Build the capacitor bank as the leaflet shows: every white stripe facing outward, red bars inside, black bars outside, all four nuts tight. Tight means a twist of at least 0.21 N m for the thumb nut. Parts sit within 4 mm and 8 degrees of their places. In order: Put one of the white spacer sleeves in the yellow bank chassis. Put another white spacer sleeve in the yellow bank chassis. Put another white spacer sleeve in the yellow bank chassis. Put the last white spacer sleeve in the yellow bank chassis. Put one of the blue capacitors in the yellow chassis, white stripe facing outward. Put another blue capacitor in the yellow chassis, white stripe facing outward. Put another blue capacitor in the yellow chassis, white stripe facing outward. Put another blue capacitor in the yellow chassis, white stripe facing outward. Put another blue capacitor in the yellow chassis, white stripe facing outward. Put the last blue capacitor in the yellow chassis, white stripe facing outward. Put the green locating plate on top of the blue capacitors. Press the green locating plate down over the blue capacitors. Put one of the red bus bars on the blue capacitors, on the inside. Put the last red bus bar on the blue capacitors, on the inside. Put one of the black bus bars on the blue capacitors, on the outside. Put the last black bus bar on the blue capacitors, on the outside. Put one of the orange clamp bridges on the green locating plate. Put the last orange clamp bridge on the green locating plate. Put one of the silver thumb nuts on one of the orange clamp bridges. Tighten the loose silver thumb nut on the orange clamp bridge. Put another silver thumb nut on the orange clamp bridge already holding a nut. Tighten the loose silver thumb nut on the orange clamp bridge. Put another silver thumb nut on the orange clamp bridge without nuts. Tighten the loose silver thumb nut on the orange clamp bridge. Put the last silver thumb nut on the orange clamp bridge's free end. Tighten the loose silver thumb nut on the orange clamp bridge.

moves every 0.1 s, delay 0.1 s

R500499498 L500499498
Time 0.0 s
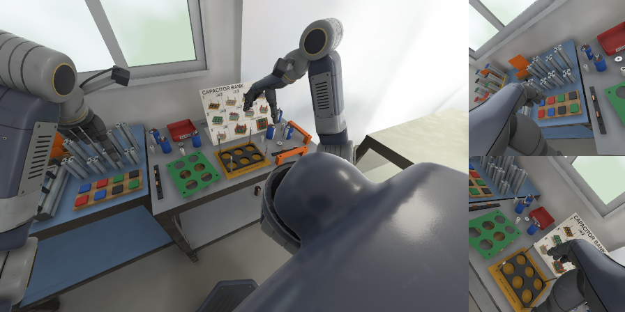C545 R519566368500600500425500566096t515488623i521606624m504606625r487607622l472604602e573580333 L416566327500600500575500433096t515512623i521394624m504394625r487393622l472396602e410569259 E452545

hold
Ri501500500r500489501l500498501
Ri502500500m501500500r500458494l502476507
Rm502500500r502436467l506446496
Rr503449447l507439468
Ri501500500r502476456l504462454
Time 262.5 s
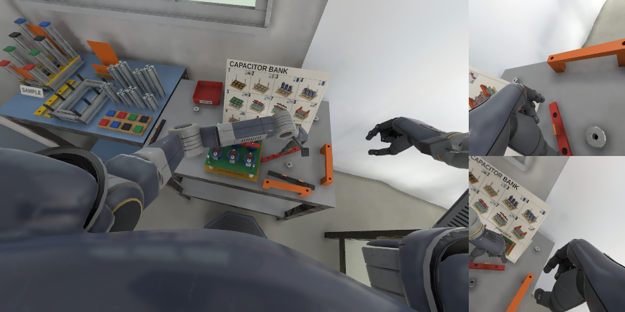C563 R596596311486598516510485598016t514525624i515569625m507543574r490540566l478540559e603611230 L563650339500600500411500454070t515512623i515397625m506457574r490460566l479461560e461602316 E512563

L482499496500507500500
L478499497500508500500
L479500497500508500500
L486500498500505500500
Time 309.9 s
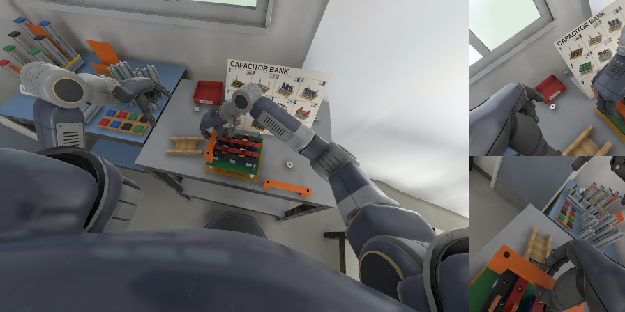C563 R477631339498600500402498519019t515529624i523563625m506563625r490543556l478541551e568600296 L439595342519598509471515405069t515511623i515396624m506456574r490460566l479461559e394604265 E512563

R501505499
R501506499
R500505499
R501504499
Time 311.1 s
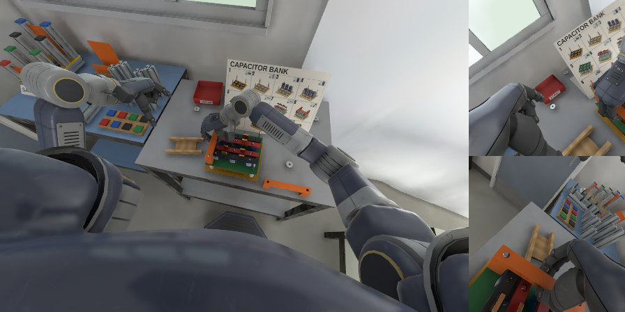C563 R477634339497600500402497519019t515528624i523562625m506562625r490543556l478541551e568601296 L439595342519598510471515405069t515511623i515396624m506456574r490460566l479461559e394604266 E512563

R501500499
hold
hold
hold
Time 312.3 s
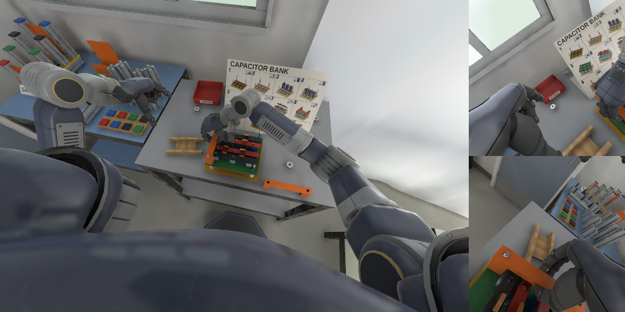C563 R477635338498600500402498519019t515529624i523563626m506562625r490543556l478541551e568601295 L439595342519598509471515405069t515511623i515396624m506456574r490460566l479461559e394604265 E512563

R500505498
R501505498
R501503498
hold
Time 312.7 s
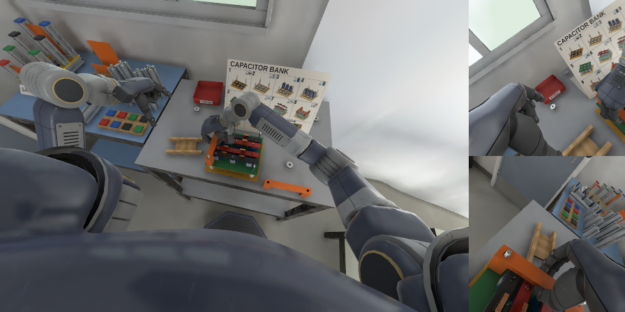C563 R477637338498600500402498519019t515529624i523562625m506562625r490543556l478541551e568602294 L439595342519598509471515405069t515511623i515396624m506456574r490460566l479461559e394604265 E512563

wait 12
Rt501520494i499489496m500490496
hold
hold
hold
hold
hold
hold
hold
Li501499500m500500502
Lt500501500i503499500m499498518
Li506499500m499481539
Lt500501500i507499500m500449546
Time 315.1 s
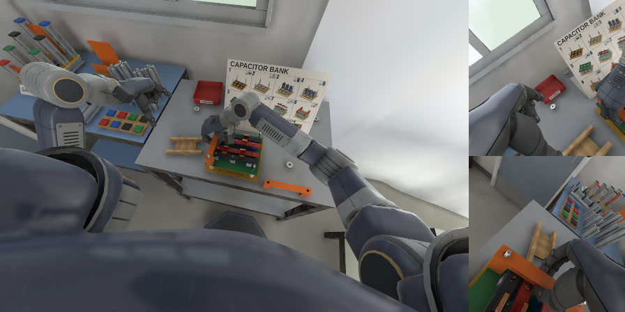C564 R477637338498600500402498520019t515529624i524562625m506562625r490543556l478541551e568602294 L439595342519598509471515405072t515511623i518395624m505454594r490460566l479461559e394604265 E512563

Lt500501500m501445532
Lm501460512
Lm501480500
hold
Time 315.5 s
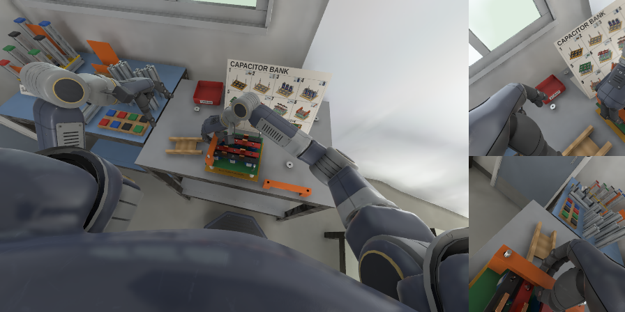C564 R477637338498600500402498520019t515529624i524562625m506562625r490543556l478541551e568602294 L439595342519598509471515405096t515512623i523397625m506397625r490460566l479461559e394604265 E512563

hold
Lm500498500
hold
R501499499
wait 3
Rt502519495i498490497 Lt500497501i501500500m500501500
R501500499t501509498i499495499m500495498 Lt500486501i501508500m500510500
R501501499t500500499i500501500m500501500 Lt500484501i500511500m500512500
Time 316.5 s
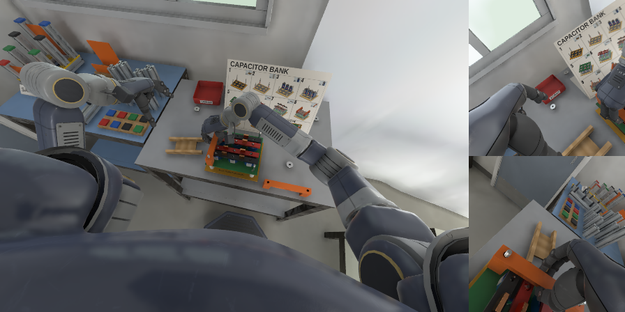C563 R477637338498600500402498519019t515528625i523562625m507562625r490543556l478541551e568602295 L439595342519598509471515405095t515508624i524399626m506396625r490460566l479461559e394604265 E512563

Rt500499500i500502500m500502500 Lt500487500i500510499m500512500
Rt500497500i500503500m500503500 Lt500489500i500510500m500512500
R501501499t500497500i500504500m500504500 Lt500486500i500512500m500512500
Rt500494500i500507500m500507500r500499502l500499502 Lt500492500i500513500m500512500
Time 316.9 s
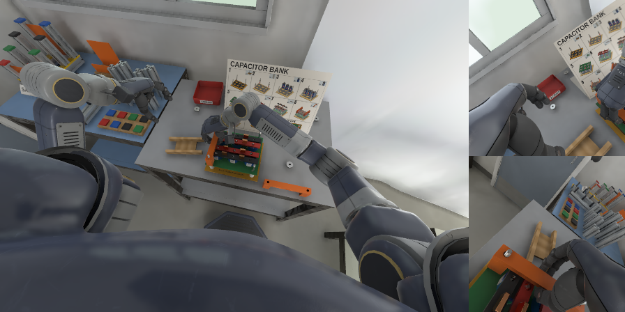C563 R477637338498600500402498519024t515526624i524565626m507565625r490543556l478541551e568602294 L439595342519598509471515405066t515493624i524412625m506410625r490460566l479461559e394604265 E512563

Rt500496500r500497504l500499503 Lt500495500i500510500m500511500
Rt500498500r500498506l501497504 Lt500497500i500505500m500505500
Ri500501500r500500504l501499505 Lm500504500
Rr500500503 Lt500501500i500501500m500501500
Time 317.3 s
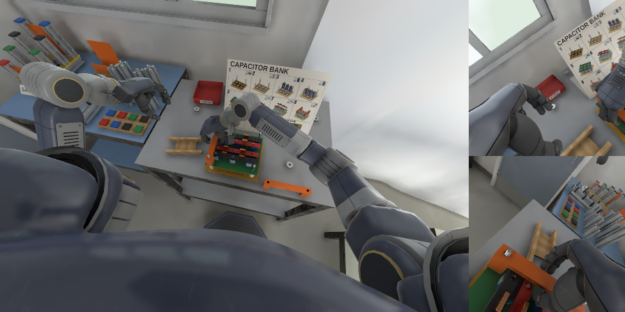C563 R477638338498600500402498519035t515522624i524571626m507571625r490540561l478539554e568602294 L439595342519598509471515405047t515485624i524423625m506422625r490460566l479461559e394604265 E512563

Rr500500502l501500503 Lt500495499i500504499m500504499r500500499l500500499
Rr500500502 Lt500500499i500501500m500501500r500500501l500501500
Rr500500502l500500502 Lt500493500i500502500m500503500r500500499l500500499
Rr500500502 Lt500501501i500498501m500499501r500500501l500500501
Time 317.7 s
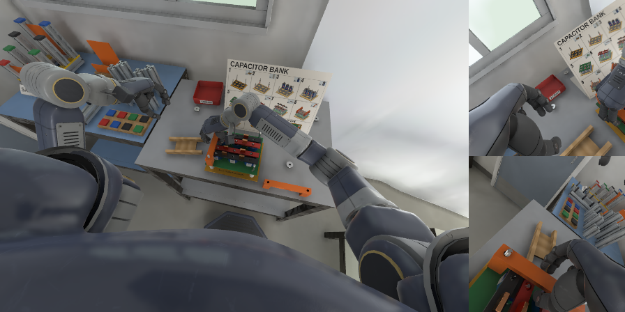C563 R477638338498600500402498519035t515522624i524571626m507571625r490541564l479539558e568602294 L439595342519598509471515405042t515482624i524425625m506425625r490460566l479461559e394604265 E512563

R501491498l500500501 L507502496i500498500
R501478498 L518506491500500501500i500498500
R514472496500504500500 L530511485499499502500t500501500
R532475490499511501500 L540515481499499502500
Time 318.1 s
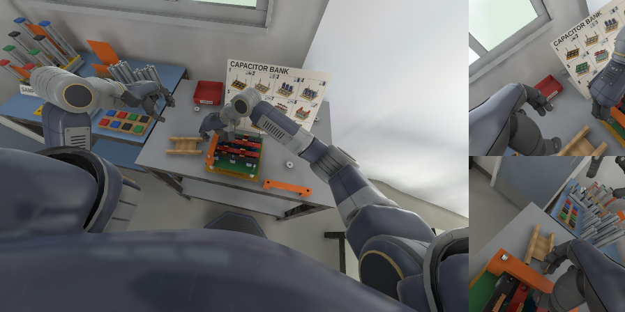C564 R479630338498600500402498521035t515522624i524571626m507571625r490541565l478539559e570600295 L446598339517598509471514405044t515482625i524424625m506424626r490460566l479461560e396606266 E512563

R547480487499516502500 L546517479499499502500e512511508
R553482486499518503500 L548518478499499502500e512509512
R554483486498519502500e533512469 L547518479499499502500
R552484486498519502500e528511467 L547519480499498502500
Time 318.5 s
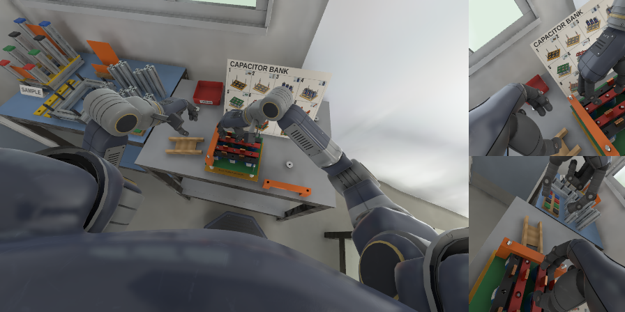C563 R500622333494600500411495546035t515522624i524571626m507571625r490541565l478539559e584606283 L466606331514599507472511405044t515483625i524424625m506424626r490460567l479461560e401611271 E512563

R552485487499518502500e524512465 L547520481499498502500
R553485487499518502500e520511465 L547521480499499503500
R553485487499519502500 L546521480499499503500
R553485486499519502500 L547520479499499502500
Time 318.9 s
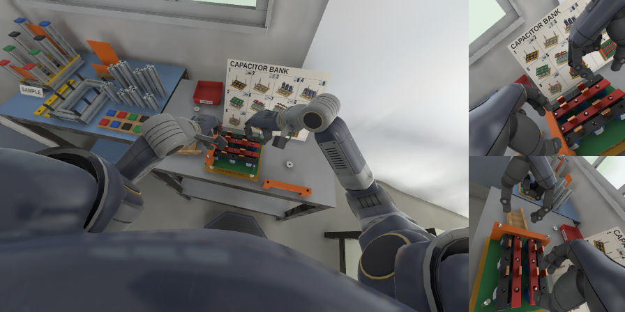C563 R523615328490599501428492569035t515522624i524571626m507571625r490541565l478539559e593612267 L486616322510599506474508404044t515483625i524424625m506424626r490460567l479461560e413615285 E512563

R553486486499519502500 L547520478499499502500
R554487485500518502500 L546519478499499502500
R554486485500518502500e507504468 L546519479499499502500e547506518
R553484485500518502500 L547518480499499502500e548503516
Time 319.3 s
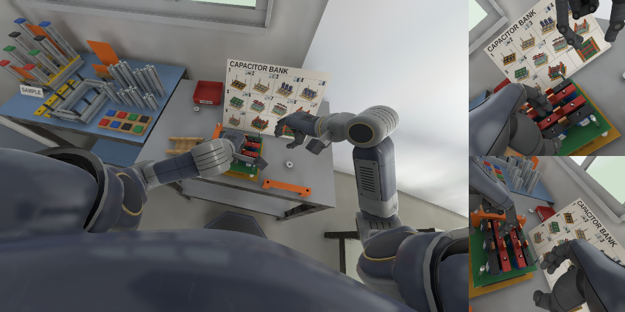C563 R549608322486599505454489588035t515522624i524571626m507571625r490541565l478539559e596616252 L509625313506600504476505403044t515483625i524424625m506424626r490460567l479461560e432619294 E512563

R553484487500519501500 L547518480499499502500e548502511
R551484487500519501500 L547519479499499502500e546500508
R551484486500518502500 L546520478499500501500e545497506
R551485486501518502500 L546520478498500501500e544495504
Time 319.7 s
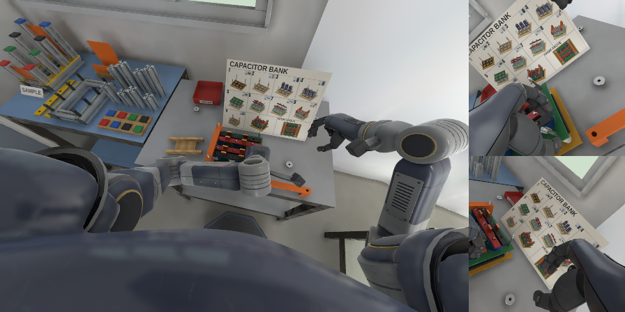C563 R572601316485598510480487597035t515522624i524571626m507571625r490541565l478539559e598615242 L529634304503600502478503403044t515483625i524424625m506424626r490460567l479461560e453618299 E512563

R551486486501518502500 L546519479498499502500e544493501
R550485486501518501500 L545519480e544491498
R543487488501516501500 L540517482499500501500e537491497
R532490491501512501500 L532513485
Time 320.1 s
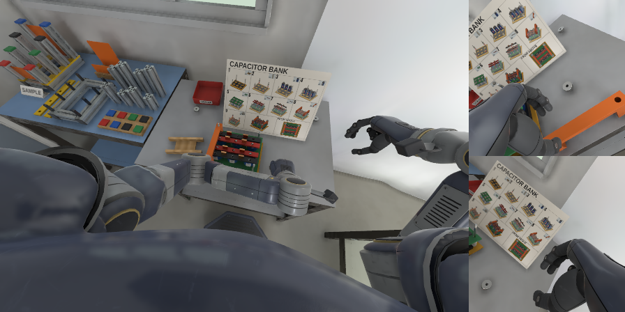C563 R590596312486598515503485599035t515522624i524571626m507571625r490541565l478539559e600614236 L546641298500600501479501402044t515483625i524424625m506424626r490460567l479461560e471615299 E512563

R518494495500507500500 L519507490499500500500
R505497498 L506503496
L499500499
hold
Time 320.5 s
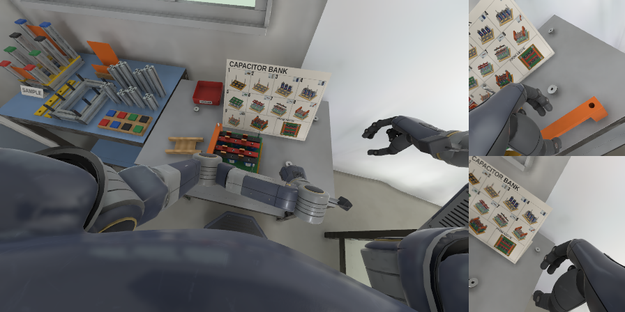C563 R595595311486598516509485598035t515522624i524571626m507571625r490541565l478539559e601613235 L551644295499600500479500402044t515483625i524424625m506424626r490460567l479461560e476614297 E512563

R499499499
hold
L500501499
L499509500
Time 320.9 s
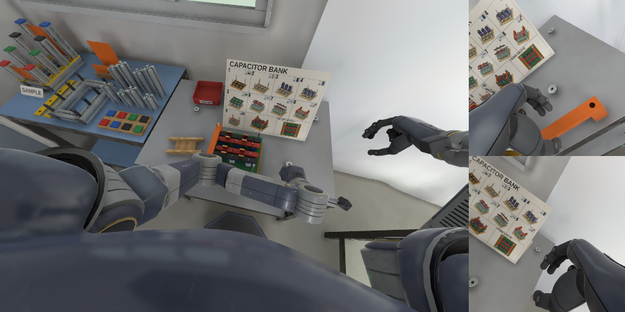C563 R596595311487598516509485598035t515522624i524571626m507571625r490541565l478539559e601613235 L551644295500600500479500402044t515483625i524424625m506424626r490460567l479461560e476614297 E512563

L498517500
L498520500
L499517499
L499509499
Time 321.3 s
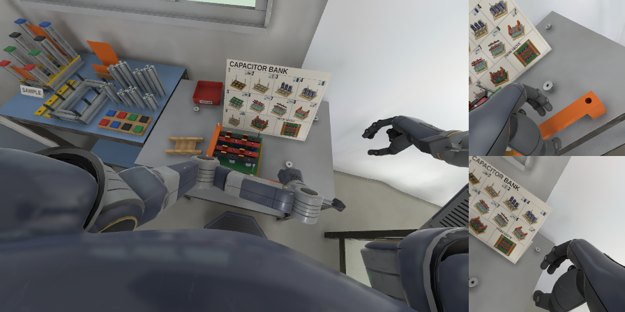C563 R596595311487598516509485598035t515522624i524571626m507571625r490541565l478539559e601613235 L551652295500600499479499402044t515483625i524424625m506424626r490460567l479461560e473616295 E512563

L499502499
hold
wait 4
L498499500
hold
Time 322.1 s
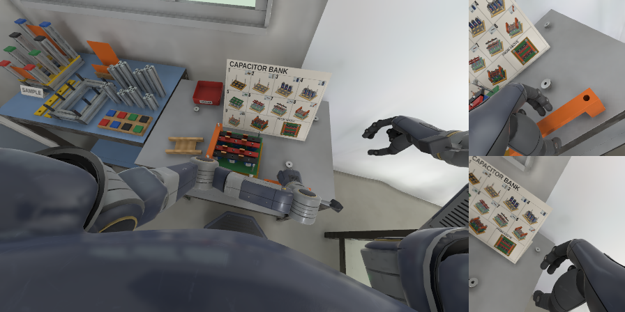C563 R595595311486598516509485598035t515522624i524571626m507571625r490541565l478539559e601613235 L551652295500600500479500402044t515483625i524424625m506424626r490460567l479461560e473617295 E512563

hold
L499499499t500498500i500501500m500502500
Lt500494500i500505500m500506500
hold
Lt500494500i500505500m500506500
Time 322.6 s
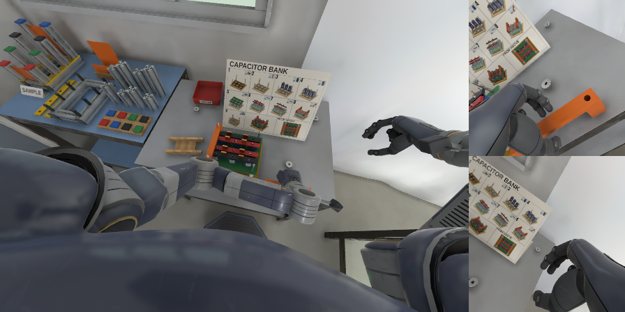C563 R596595311487598516509485598035t515522624i524571626m507571625r490541565l478539559e601613235 L551652296500600500479500402034t515477625i524428625m506429626r490460567l479461560e473617295 E512563

Lt500495500i500505500m500506500
Lt500495500i500505500m500506500
Lt500495500i500505500m500506500
Lt500495500i500505500m500506500
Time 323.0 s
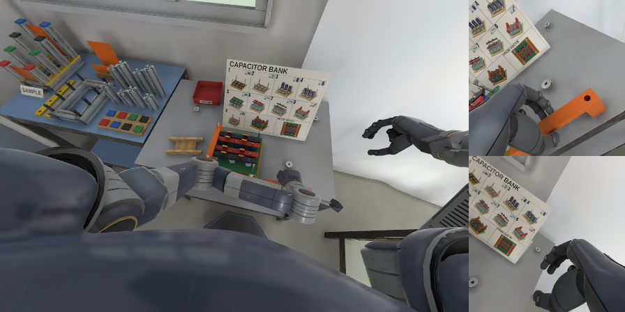C563 R596595311487598516509485598035t515522624i524571626m507571625r490541565l478539559e601613235 L551652296500600500479500402023t515473625i524433625m506435626r490460567l479461560e473617295 E512563

Lt500495499i500505500m500501499
Lt500500499i500505500m500500499
Lt500493498i500502499m500505498r500500499
Lt501486496i499505498m500509497r500500497l500500498
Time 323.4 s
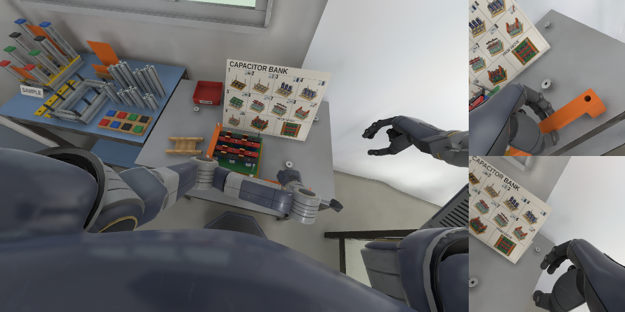C563 R596595311487598516509485598035t515522624i524571626m507571625r490541565l478539559e601613235 L551652296500600500479500402021t515473625i524437626m506436625r490460566l479461560e473617295 E512563

Lt502478493i498508497m499511496l501500497
Lt502477493i498509497m499511496r500500497
Lr500500497l501499497
Lr500500497
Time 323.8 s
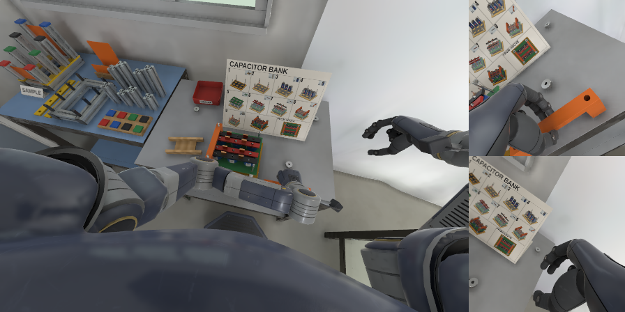C563 R595595311487598516509485598035t515522624i524571626m507571625r490541565l478539559e601613235 L551652295500600500479500402019t515470624i523437625m506437626r490460562l479460556e473617295 E512563

Lr500500497l500500498
Lt502479493r500500497l500500498
hold
Lr500499497l500499498
L499493499
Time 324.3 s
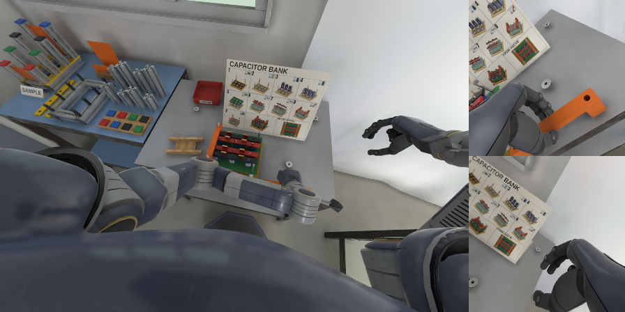C563 R595595311487598516509485598035t515522624i524571626m507571625r490541565l478539559e601613235 L551652296500600500479500402019t515470624i523437625m506437626r490460559l479460553e473617295 E512563

L499483499
L497473502500505500500m500512495r500499499l500499498e501493511
L492467507500511500500e493492516
L488466512500515500500e485493518
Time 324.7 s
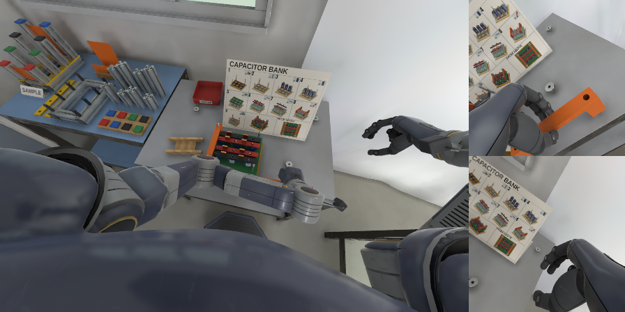C563 R595595311486598516509485598035t515522624i524571626m507571625r490541565l478539559e601613235 L550644296500600500474500403019t515470624i523437625m507437626r490459557l478459552e472614299 E512563

L486468514500517500500r499499499
L486468513500518500500
L487467512500519500500
L487468513500519500500
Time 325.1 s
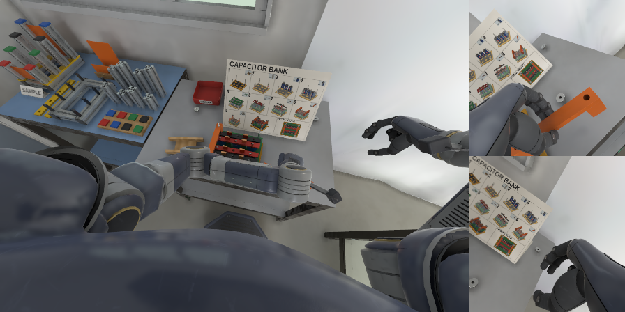C563 R596595311487598516509485598035t515522624i524571626m507571625r490541565l478539559e601613234 L544628303500600500447500415019t515470624i523437625m507437626r490458556l478458551e464612306 E512563

L487469514500518500500e483489517
L487470514500518500500e483488517
L487472513500518500500e483488515
L487477513500518500500
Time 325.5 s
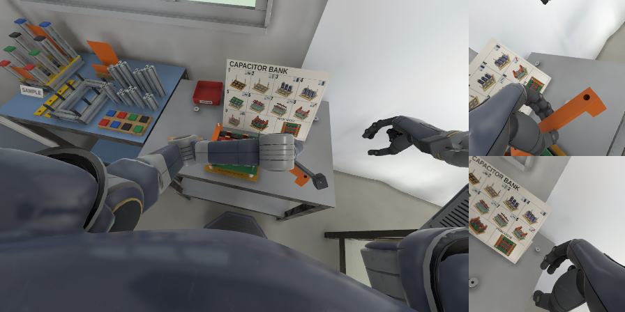C563 R596595311486598516509485598035t515522624i524571626m507571625r490541565l478539559e601613234 L540617308500600500428500431018t515470624i523437625m507437626r490458556l478458551e457607313 E512563

L487484513500518500500
L487490512500518500500
L487494513500518500500
L487498513500518500500
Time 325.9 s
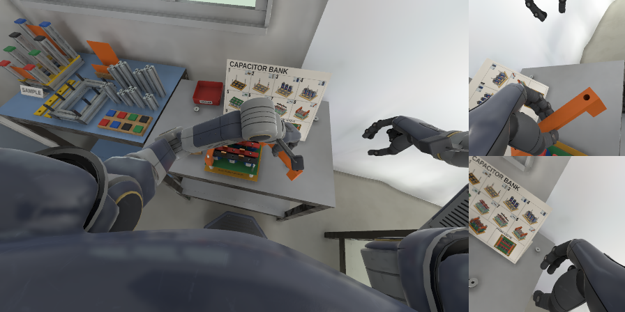C563 R596595311486598516509485598035t515522624i524571626m507571625r490541565l478539559e601613234 L534611314499600500412499453018t515470624i523437625m507437626r490458556l478458551e448605314 E512563

L487501513500518500500
L487504513499518500500
L486506513499518500500
L486507513500518500500t501480494r500499500
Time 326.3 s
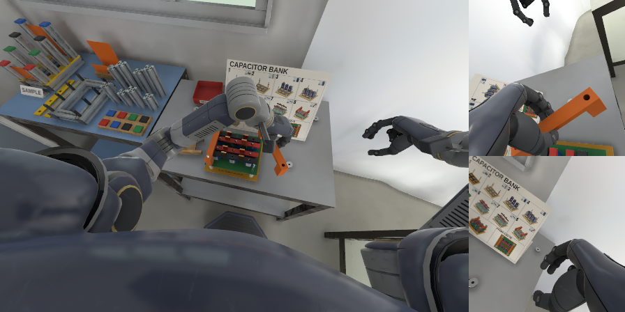C563 R596595311486598516509485598035t515522624i524571626m507571625r490541565l478539559e601613234 L529612320499600500402499479018t515470624i523437625m507437626r490458556l478458551e440606313 E512563

L487508513500518500500e486498499
L487508513500518499500e488497501
L486507512500518499500e490497501
L488506510500515500500
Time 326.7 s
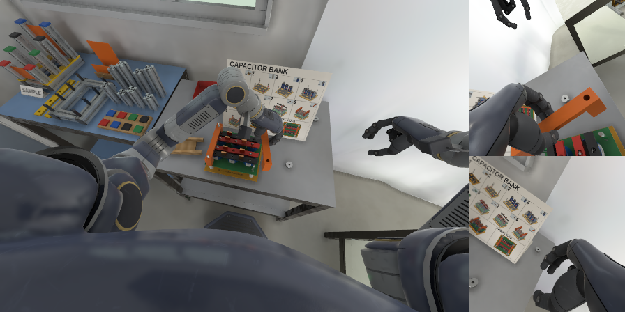C563 R596595311487598516509485598035t515522624i524571626m507571625r490541565l478539559e602613234 L523616327500600500400500509019t515471624i523437625m507437626r490457556l478458551e435605313 E512563

L491505508501512500500
L494503504501508500500
L497501501
hold
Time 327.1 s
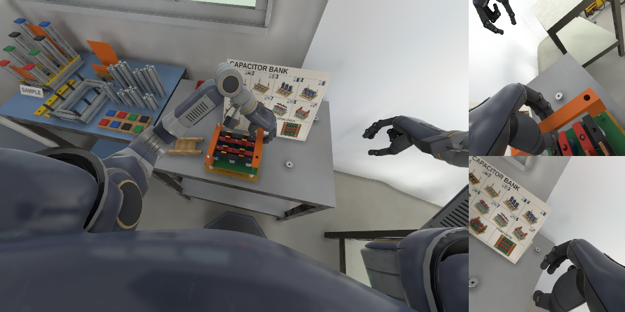C563 R596595311487598516509485598035t515522624i524571626m507571625r490541565l478539559e601613234 L521618329500600500402500521019t515471624i523437625m507437626r490457556l478458551e434604313 E512563

hold
hold
L499501499500501500500
L499503498501502499500
L499505498502502498500i500508497m499513494
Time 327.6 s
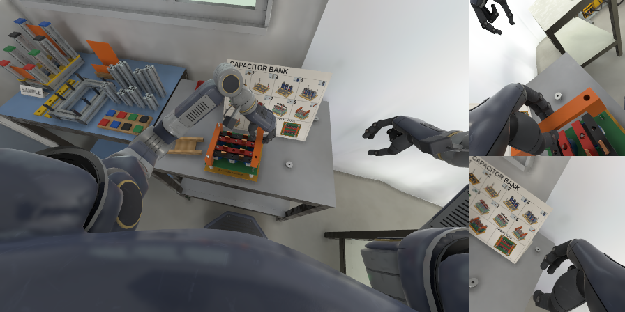C563 R596595311487598516509485598035t515522624i524571626m507571625r490541565l478539559e601613234 L521619329500600501403500523019t515471624i523437625m507437626r490457556l478458551e434605312 E512563

L499505499
L499505499
L499505499
L499504499
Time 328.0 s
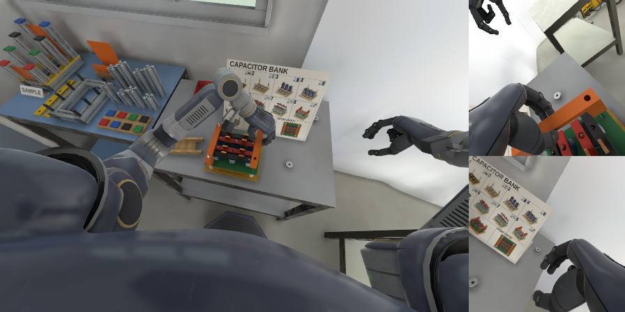C563 R596595311487598516509485598035t515522624i524571626m507571625r490541565l478539559e602613234 L521621329501600502403501524019t515471625i524437625m507437625r490457556l478458551e434606311 E512563

L499504499
L499504499
L499504499
L499505499
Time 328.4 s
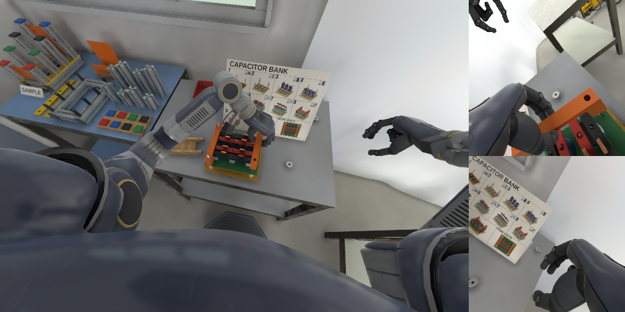C563 R596595311487598516509485598035t515522624i524571626m507571625r490541565l478539559e602613234 L521624329501600502403501524019t515471625i524437625m507437625r490457556l478458551e433608309 E512563

L499505498
L499505498
L499505499
L499505500
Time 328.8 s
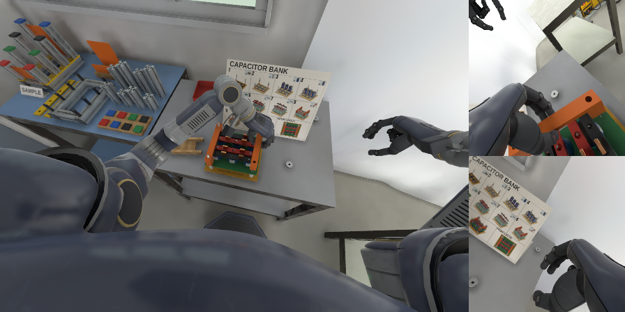C563 R596595311487598516509485598035t515522624i524571626m507571625r490541565l478539559e602613235 L521626329501600502403501524018t516471625i524437625m507438625r490457556l478458551e433609308 E512563

L499505500
L499505500
L499504500
L499504499i499507499
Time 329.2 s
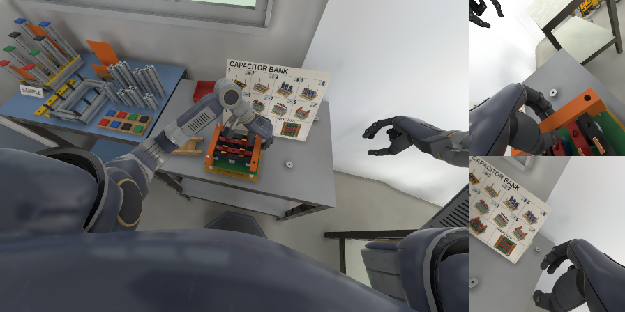C563 R596595311486598516509485598035t515522624i524571626m507571625r490541565l478539559e601613234 L521628329501600502403501524019t516471625i524437625m507438625r490457556l478458551e433610307 E512563

L499504498
L499504498
L499505499
L499505500
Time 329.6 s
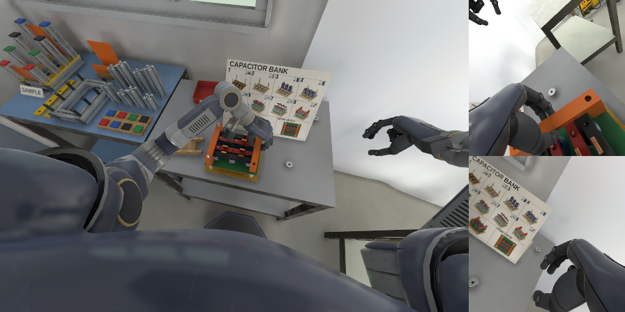C563 R596595311487598516509485598035t515522624i524571626m507571625r490541565l478539559e601613234 L521631329501600502403501524019t516471625i524437625m507438625r490457556l478458551e433611306 E512563

L498505500
L498505499
L499505499
L499505499
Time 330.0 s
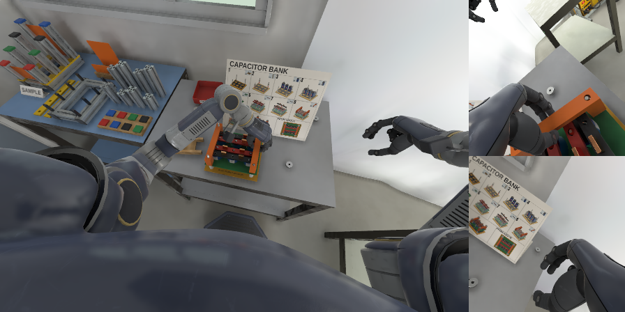C563 R596595311487598516509485598035t515522624i524571626m507571625r490541565l478539559e601613234 L521633329501600502403501524019t516471625i524437626m507438625r490457556l478458551e433612304 E512563

L499505499
L499504499
L499505499
L499507499
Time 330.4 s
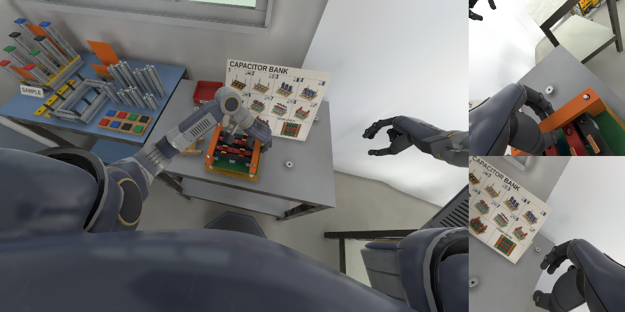C563 R596595311487598516509485598035t515522624i524571626m507571625r490541565l478539559e602613235 L521635329502600502403501523018t516471625i524437625m507438625r490457556l478458551e433613304 E512563

L499499500500500500500
hold
hold
hold
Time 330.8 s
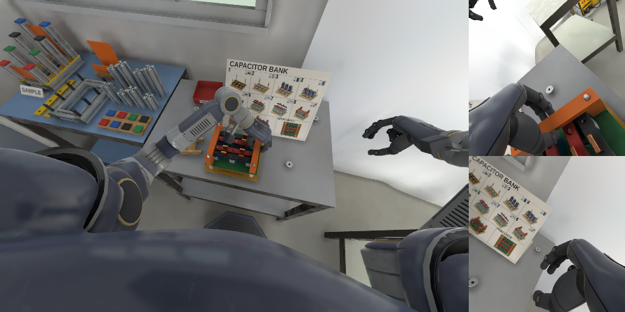C563 R596595311486598516509486599035t515522624i524571626m507571625r490541565l478539559e601613234 L521635329501600502403501523019t516471625i524437626m507438625r490457556l478458551e433613304 E512563

hold
hold
L499499498
L499499499
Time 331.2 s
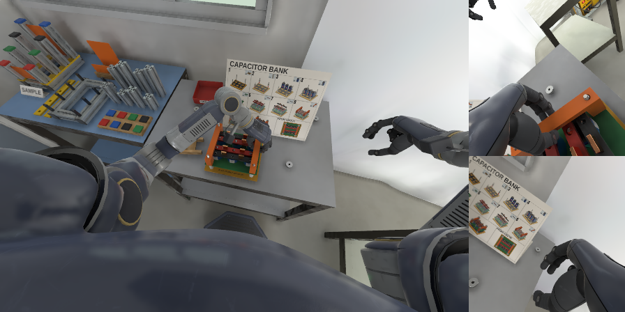C563 R596595311487598516509485598035t515522624i524571626m507571625r490541565l478539559e602613234 L521635329502600502403501523019t516471625i524437626m507438625r490457556l478458551e433613304 E512563

L499497499
hold
L499497498
L499499499
L499502499
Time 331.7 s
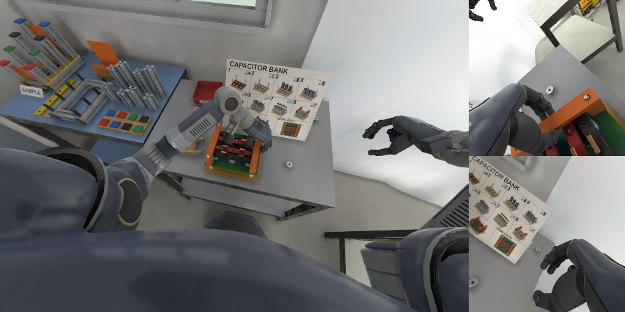C563 R596595311487598516509485598035t515522624i524571626m507571625r490541565l478539559e601613234 L521634329502600502403501523019t515471625i524437626m507438625r490457556l478458551e433612304 E512563

L499504498
L498504498
L499506499
L499508499499500501500
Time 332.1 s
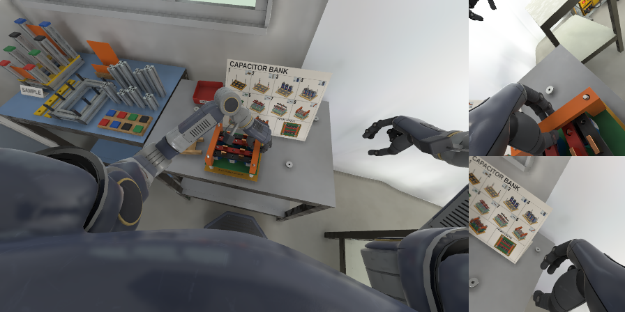C563 R596595311487598516509485598035t515522624i524571626m507571625r490541565l478539559e601613235 L521635329502600503403502523018t515471625i524437625m507438625r490457556l478458551e433613303 E512563

L499499499500500500500
hold
hold
hold
